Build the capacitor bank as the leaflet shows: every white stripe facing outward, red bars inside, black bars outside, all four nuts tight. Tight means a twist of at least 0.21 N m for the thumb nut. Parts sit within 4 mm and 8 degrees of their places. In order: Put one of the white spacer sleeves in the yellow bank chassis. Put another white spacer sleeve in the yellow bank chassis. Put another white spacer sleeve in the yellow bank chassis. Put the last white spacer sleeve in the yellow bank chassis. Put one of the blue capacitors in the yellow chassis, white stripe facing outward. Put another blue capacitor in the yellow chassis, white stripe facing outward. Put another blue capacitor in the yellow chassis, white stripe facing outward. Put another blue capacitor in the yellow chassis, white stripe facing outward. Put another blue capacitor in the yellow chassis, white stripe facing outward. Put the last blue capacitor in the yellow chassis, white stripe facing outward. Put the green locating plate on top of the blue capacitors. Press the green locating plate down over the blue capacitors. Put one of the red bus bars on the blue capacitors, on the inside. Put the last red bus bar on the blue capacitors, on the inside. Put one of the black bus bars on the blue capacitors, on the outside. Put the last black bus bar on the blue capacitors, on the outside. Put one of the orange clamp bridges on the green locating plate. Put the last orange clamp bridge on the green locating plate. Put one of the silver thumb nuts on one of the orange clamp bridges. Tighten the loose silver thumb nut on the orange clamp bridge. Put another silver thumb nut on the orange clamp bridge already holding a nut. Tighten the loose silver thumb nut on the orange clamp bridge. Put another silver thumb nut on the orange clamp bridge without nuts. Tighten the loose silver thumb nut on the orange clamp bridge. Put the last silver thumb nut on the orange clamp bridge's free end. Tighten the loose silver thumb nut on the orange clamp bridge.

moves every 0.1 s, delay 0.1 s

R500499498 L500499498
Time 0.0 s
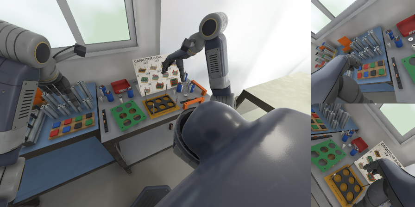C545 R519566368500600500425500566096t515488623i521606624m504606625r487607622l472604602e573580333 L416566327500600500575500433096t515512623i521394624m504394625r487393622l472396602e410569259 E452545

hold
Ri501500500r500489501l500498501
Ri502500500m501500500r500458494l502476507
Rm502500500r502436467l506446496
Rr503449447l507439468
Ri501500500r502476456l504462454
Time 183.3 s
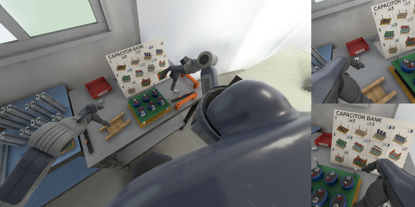C558 R515611361458587474450502587094t515491624i524598627m506602625r490540566l479539559e569619299 L432611304529592525557504418093t515509624i523402627m507398626r490460566l479461560e388600213 E467557

R500499498 L462473471498502506500e490480464
L462472471499502506500e494481463
L462472472499502506500e496482463
L463472472499502506500e500483465
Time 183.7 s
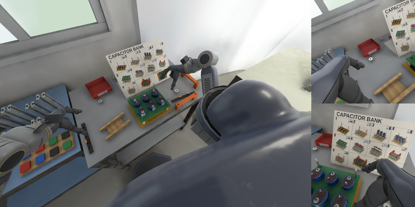C558 R515611361458587473450502587094t515491624i524598627m506602625r490540566l479539559e569619299 L413598290520595522553508416093t515509624i523402627m507398626r490460566l479461560e385592197 E467557

L463472472499502505500e503485467
L463473471499502505500e505487468
L463473470500502505500e508489471
L463474471500502506500e509490474
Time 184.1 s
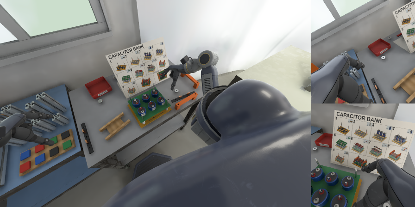C558 R515611361458587473450502587094t515491624i524598627m506602625r490540566l479539559e569619299 L396586277514597521550512414093t515509624i523402627m507398626r490460566l479461560e388587183 E467557

L464475472499502506500
L465476473499501505500
L472480478500501504500
L480486485500501503500
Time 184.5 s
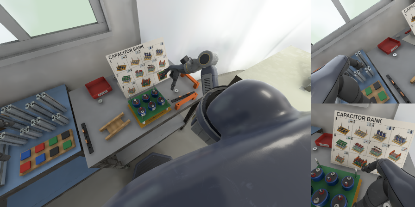C557 R515611361458587473450502587094t515491624i524598627m506602625r490540566l479539559e569620299 L383577267507598520547515413093t515509624i523402627m507398626r490460566l479461560e391583176 E467557

L490492492
hold
hold
hold
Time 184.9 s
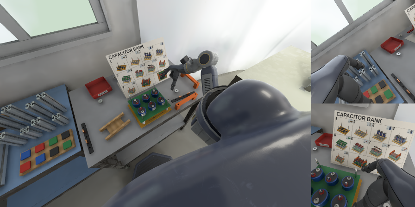C558 R515611361458587473450502587094t515491624i524598627m506602625r490540566l479539559e569619299 L381576266507598520547515413093t515509624i523402627m507398626r490460566l479461560e391582175 E467557

hold
hold
R502500500 L501500500
hold
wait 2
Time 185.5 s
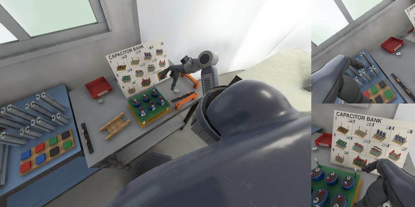C558 R515611362458587473450502587094t515491624i524598627m506602625r490540566l479539559e569619299 L381576266506598520547515413093t515509624i523402627m507398626r490460566l479461560e391582175 E467557

B500499496
B498497484
B495493468
R503500500 B493490453
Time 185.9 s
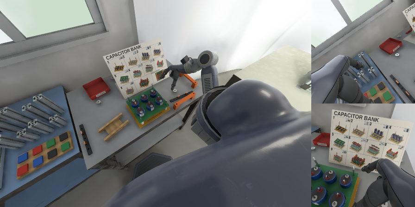C557 R516611362458587473450502587094t515491624i524598627m506602625r490540566l479539559e571619299 L381576266507598520547515413093t515509624i523402627m507398626r490460566l479461560e392582175 E467557

B492488442
B491487435
B491486432
R500499499 B491487434
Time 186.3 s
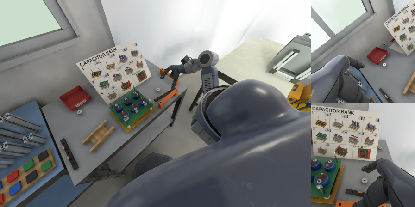C558 R516612362458587473450502587094t515491624i524598627m506602625r490540566l479539559e569619299 L381576266506598520547515413093t515509624i523402627m507398626r490460566l479461560e391582175 E467557

B492488441
L500500498 B493490453
B495493467
B498497483
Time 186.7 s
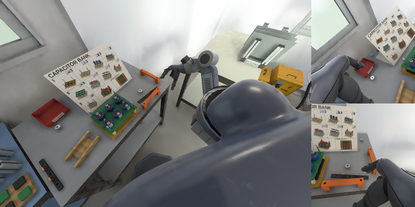C558 R515612362457586473450502587094t515491624i524598627m506602625r490540566l479539559e569619299 L381576266506598520547515413093t515509624i523402627m507398626r490460566l479461560e390582175 E467557

B501499490
B505499482
B510498466
B514498451
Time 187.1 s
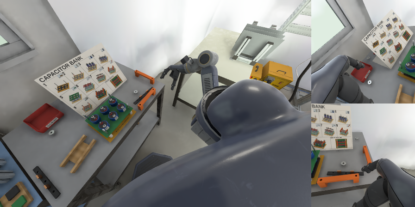C557 R515611362458587474450502587094t515491624i524598627m506602625r490540566l479539559e570619301 L381576266507598520547515413093t515509624i523402627m507398626r490460566l479461560e391583176 E467557

B516497440
B517496433
B518495432
B517496436
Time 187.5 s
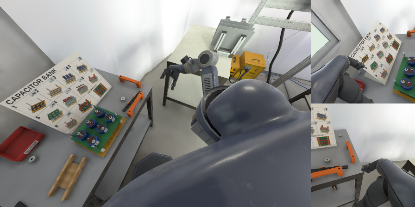C558 R516611362458587473450502587094t515491624i524598627m506602625r490540566l479539559e570619299 L381576266507598520547515413093t515509624i523402627m507398626r490460566l479461560e391583175 E467557

B514497445
B511498457
B508498472
B503499488
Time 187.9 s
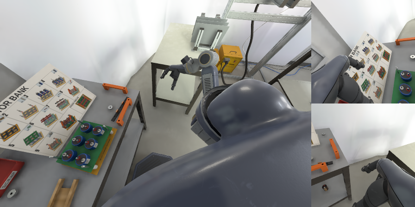C558 R516611361458587473450502587094t515491624i524598627m506602625r490540566l479539559e569619299 L381576266506598520547515413093t515509624i523402627m507398626r490460566l479461560e391582174 E467557

hold
hold
hold
hold
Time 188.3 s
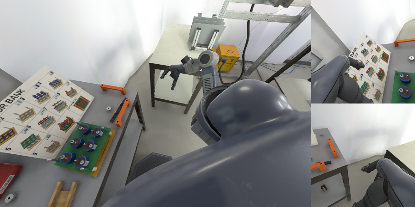C557 R516611362458587474450502587094t515491624i524598627m506602625r490540566l479539559e569619300 L381576266506598520547515413093t515509624i523402627m507398626r490460566l479461560e391583175 E467557

hold
hold
hold
hold
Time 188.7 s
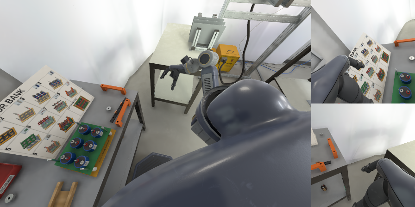C558 R515611362458587473450502587094t515491624i524598627m506602625r490540566l479539559e569619299 L381576266507598520547515413093t515509624i523402627m507398626r490460566l479461560e391583175 E467557

R501501499 L501501499
R500507499e500507500 L500507499e500507501
R500515500e500515501 L500514499e499515500
R501521500e500521500 L501521499e500521500
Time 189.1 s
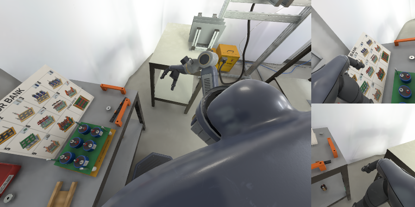C557 R515612362458587473450502587094t515491624i524598627m506602625r490540566l479539559e569620299 L381576266507598520547515413093t515509624i523402627m507398626r490460566l479461560e391583175 E467557

R501525499e498523498 L501525500e502525500
R501524499e498523497 L501525499e502525500
R501521499e499521500 L501521499e500521500
R501520499e500520501 L501520499e499520500
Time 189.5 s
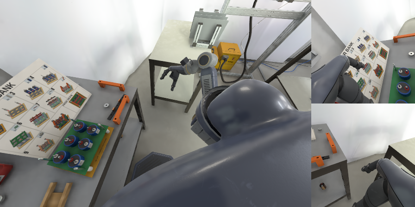C557 R516613362458587473450502587094t515491624i524598627m506602625r490540566l479539559e569620298 L381578266506598520547515413093t515509624i523402627m507398626r490460566l479461560e392584175 E467557

R500520499e500521500 L501520499e499521501
R500520500e500520501 L501520499e499520501
R501519500e501520501 L501519499e499519500
R501519499e501520501 L501518499e499519500
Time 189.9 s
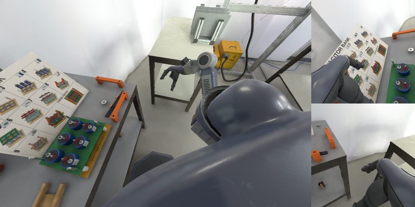C558 R515613362458587473450502587094t515491624i524598627m506602625r490540566l479539559e569619299 L381578266506598520547515413093t515509624i523402627m507398626r490460566l479461560e392583175 E467557

R501515499e502518503 L500515499e497516501
R501509499e502512504 L500509499e497510501
hold
hold
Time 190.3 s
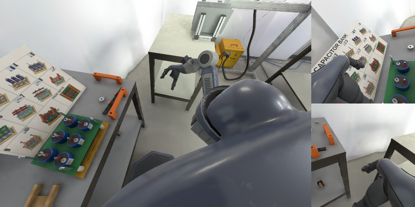C558 R516611362458587473450502587094t515491624i524598627m506602625r490540566l479539559e570619300 L381576266506598520547515413093t515509624i523402627m507398626r490460566l479461560e391582175 E467557

hold
hold
L501500500
E507499
E528499
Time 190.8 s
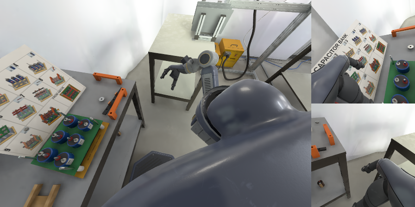C557 R516611362458587474451502587094t515491624i524598627m506602625r490540566l479539559e570619299 L381576267507598520546515413093t515509624i523402627m507398626r490460566l479461560e391583176 E467557

E558497
E592496
E620495
E640494
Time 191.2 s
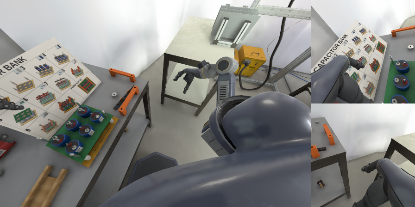C557 R549612353452587486475502597094t515491624i524598627m506602625r490540566l479539559e584620278 L393576296512598518522515404093t515509624i523402627m507398626r490460566l479461560e379583206 E482556

E648494
E644494
E628495
E601496
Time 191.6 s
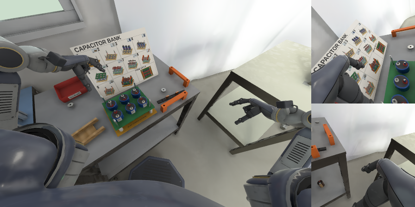C555 R609612301453587516536502593094t515491624i524598627m506602625r490540566l479539559e594620220 L450577346520598507461515409093t515509624i523402627m507398626r490460566l479461560e385583281 E518555

E566497
hold
hold
hold
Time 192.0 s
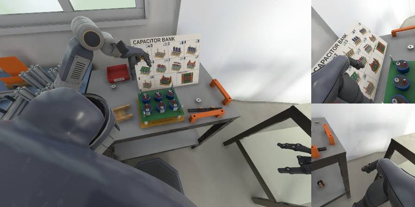C555 R623612267459587529561502579094t515491624i524598627m506602625r490540566l479539559e586620193 L484577355521598502437515424093t515509624i523402627m507398626r490460566l479461560e403583312 E534554

hold
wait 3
Li500495499m499502500
Lt500501500i497494498m498518497
Lt500502499i494494498m498546481
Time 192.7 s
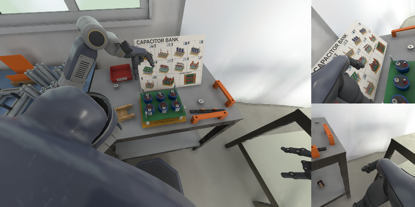C555 R624612266460587529562502578094t515491624i524598627m506602625r490540566l479539559e586620193 L485577355521598501436515424094t515509624i523400626m506399626r490460566l479461560e404583313 E535554

Lt500503499i493496498m500551462
Lm501537459
Li497499499m502515471
Lm501504488
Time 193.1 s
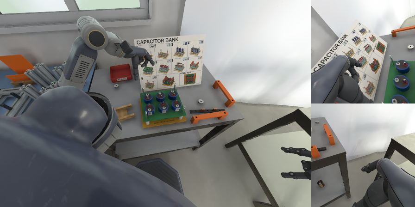C555 R624612266460587529562502578094t515491624i524598627m506602625r490540566l479539559e586620193 L485577355521598501436515424071t515511623i516395624m506455582r490460566l479461560e404583313 E535554

Lt500501500m500502493
Lm500500495
L497500500499499500500t500491501i500511502
L487502505497497498500t500488501i500518502
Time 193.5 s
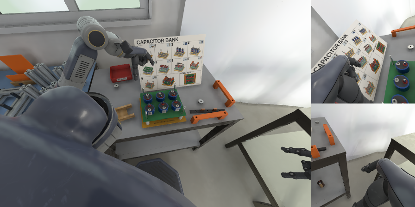C555 R624612266460587529562502578094t515491624i524598627m506602625r490540566l479539559e586620193 L485577356521598501437514424069t515511623i515397624m506456575r490460566l479461560e404583312 E535554

L476505511494495496500t500486501i500517501
L466509517490493494500i500512500
L460512521488491493500i500512500e496511483
L458513526487489492500i500513500e496508486
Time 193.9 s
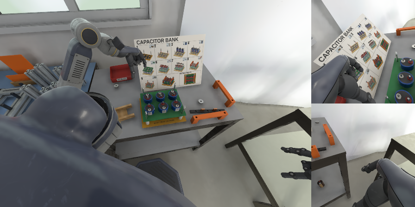C555 R624612266460587529562502578094t515491624i524598627m506602625r490540566l479539559e586620193 L474580361528596492444510417046t515496627i515415625m506456574r490460566l479461560e403589306 E535554

L459513531487488492500t500498498i500512500e499505494
L463512535488488491500t500491499e501502501
L468511539490488491500t500489500i500505500e503498507
L474511544491489492500t500488500i500504500e505494514
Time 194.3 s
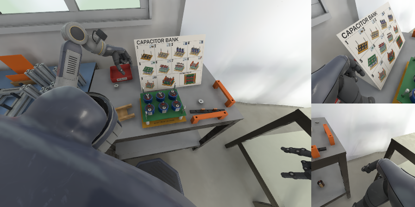C555 R624612266460587529562502578094t515491624i524598627m506602625r490540566l479539559e586620193 L456586377545587480462499407031t515489624i515429625m506456574r490460566l479461560e403590306 E535554

L480510548491489492500t500489500e508490521
L485510552492489492500t500489500e511487526
L487509553493489492500t500498499i500505499
L488511553494489492500t500492498i501512497m500500497r500499498l500499498
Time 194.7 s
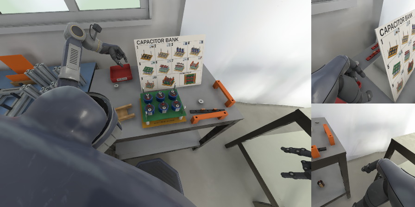C555 R624612266460587529562502578094t515491624i524598627m506602625r490540566l479539559e586620193 L449590396558578477475491404019t515478624i515431625m506456574r490460566l479461560e408584317 E535554

L491513552495489492500t500499500i500501500m500501500r499500500l501500500
L502514549495490493500t501491499i501505499m500500499r500500499l500500499
L515515543496491494500t500500501i499493502m500500502r500500501l500500501
L530518532498493496500i499495501r500500501
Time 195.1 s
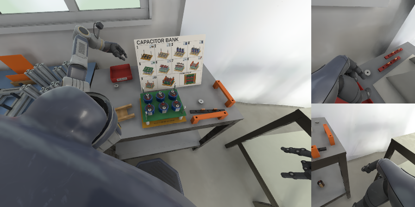C555 R624612266460587529562502578094t515491624i524598627m506602625r490540566l479539559e586620192 L448596418570568480488484402010t515472623i516438624m506457573r490460565l479461559e419578330 E535554

L541521521499496498500
L547522513e518511506
L547520508501499500500
L539517505
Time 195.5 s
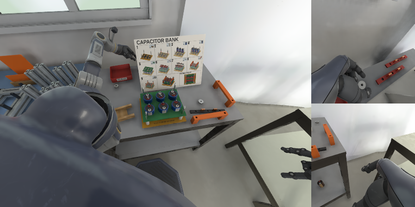C555 R624612265460587529562502578094t515491624i524598627m506602625r490540566l479539559e586620192 L465606427573566482492482402015t515474624i515432625m506456575r490460566l478461560e427582334 E535554

L529512504
L515506502
L505501500
hold
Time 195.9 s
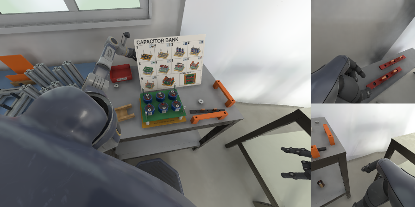C555 R624612265460587529562502578094t515491624i524598627m506602625r490540566l479539559e585620192 L475610429573566482492482402015t515474624i515432625m506456575r490460566l478461560e430584335 E535554

L500499498
hold
hold
L500499499
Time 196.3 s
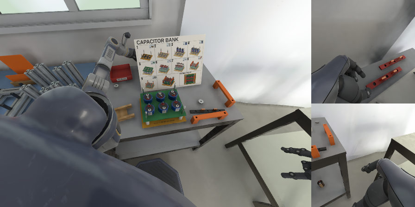C555 R624612265460587529562502578094t515491624i524598627m506602625r490540566l479539559e586620192 L475611429573566482492482402015t515474624i515432625m506456575r490460566l478461560e430584335 E535554

hold
L505502499
L513507500
L520511500
L523512500
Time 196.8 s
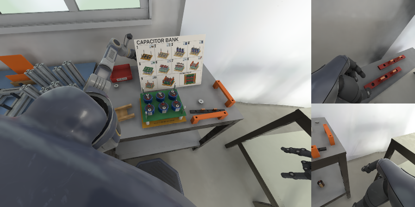C555 R624612266460587529562502578094t515491624i524598627m506602625r490540566l479539559e586620192 L480614430573566482492482402015t515474624i515432625m506456575r490460566l478461560e433586336 E535554

L523512501
L523513501
L522513502
L523512502
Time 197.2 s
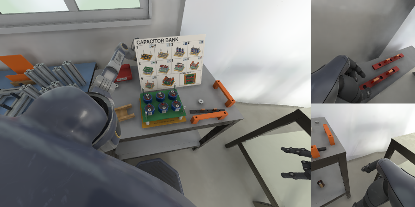C555 R624612265460587529562502578094t515491624i524598627m506602625r490540566l479539559e586620192 L492620431573566482492482402015t515474624i515432625m506456575r490460566l478461560e438588337 E535554

L521511502
L518509500
L511506499
L505502499
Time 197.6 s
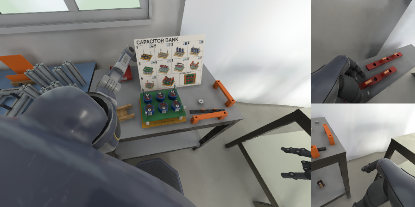C555 R624612265460587529562502578094t515491624i524598627m506602625r490540566l479539559e585620192 L498624432573566482492482402015t515474624i515432625m506456575r490460566l478461560e442589338 E535554

hold
hold
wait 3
L499498498
hold
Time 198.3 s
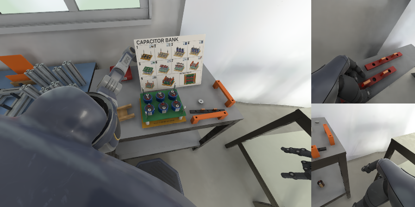C555 R624612265460587529562502578094t515491624i524598627m506602625r490540566l479539559e585620192 L498624432573566482492483402015t515474624i515432625m506456575r490460566l478461560e443589338 E535554

L500499499
hold
Lt500499500i500501500
Lt500495500i500505500
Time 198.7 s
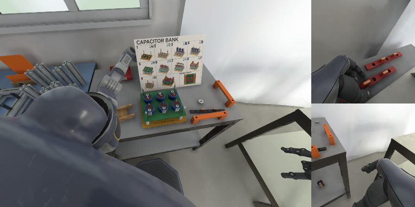C555 R624612265460587529562502578094t515491624i524598627m506602625r490540566l479539559e585620192 L498624432573566482492482402015t515474624i515432625m506456575r490460566l478461560e443589338 E535554

hold
Lt500496500i500505500
Lt500496500i501506500
Li501505500
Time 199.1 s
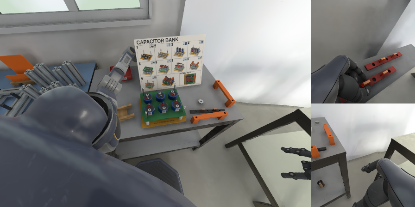C555 R624612265460587529562502578094t515491624i524598627m506602625r490540566l479539559e585620192 L498624432573566482492483402005t515468624i516439626m506456575r490460566l478461560e443589338 E535554

Lt500496500i501506500
Lt499496500i500506500
Li500505500
Lt500498500i501506499
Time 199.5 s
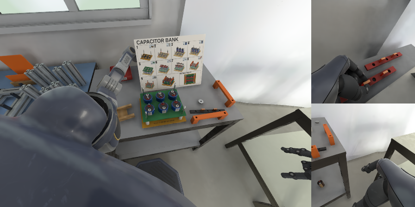C555 R624612265460587529562502578094t515491624i524598627m506602625r490540566l479539559e585620192 L498624432573566482492483402000t515465625i516445626m506456575r490460566l478461560e443589338 E535554

Lt501495499i501506498m500500499
Lt501488496i502512495m500500497r500500497l501500498
Lt502480492i503518491
Lm500500497r500500497l501500497
Lt501481493i502519492m500500497r500500497
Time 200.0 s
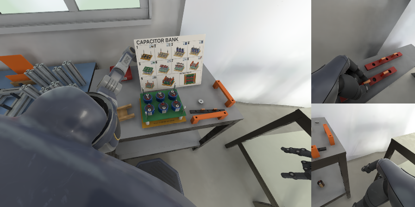C555 R624612265460587529562502578094t515491624i524598627m506602625r490540566l479539559e585620192 L498624432573566482492482402000t516463624i521447625m506456571r490460563l479461557e443589338 E535554

Lt501482493m500500497r500500497l501500498
Lt502482493m500500497r500500497l500500498
Lm500500497r500500497l500500498
hold
